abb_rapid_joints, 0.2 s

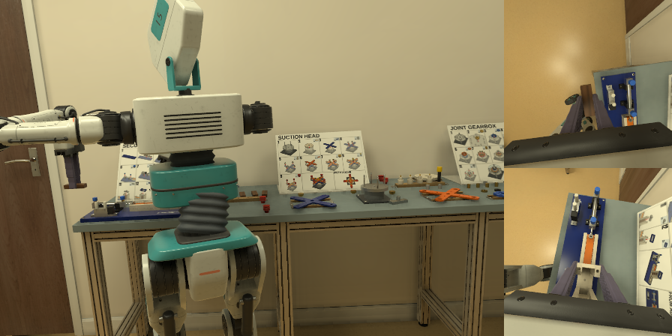R joints 85 13 -90 109 -105 69 -154, 374 106 113, 12 37 -92, 95 -31 0, 50. L joints 80 93 -70 126 -84 98 -74, 311 404 168, 0 1 -100, 95 -31 0, 24. Torso joints 371. Base. Camera -1137 151 434, 94 -28 -18, -30 -95 -5
T_ROB_R: MoveAbsJ [85.3,12.8,-90.1,109.0,-104.7,69.5,-153.9], vmax, fine, tool0;
T_ROB_R: g_MoveTo 49.5;
T_ROB_L: MoveAbsJ [80.3,92.9,-69.9,126.4,-83.8,98.2,-73.9], vmax, fine, tool0;
T_ROB_L: g_MoveTo 23.9;
Set_torso [371.4];
Set_base [0.0,0.0,0.0];

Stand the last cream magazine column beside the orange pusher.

T_ROB_R: MoveAbsJ [84.7,12.7,-90.8,108.7,-105.3,69.1,-154.0], vmax, fine, tool0;
T_ROB_R: g_MoveTo 39.6;
T_ROB_L: MoveAbsJ [80.3,92.8,-69.9,126.2,-83.8,98.3,-74.0], vmax, fine, tool0;
T_ROB_L: g_MoveTo 0.0;
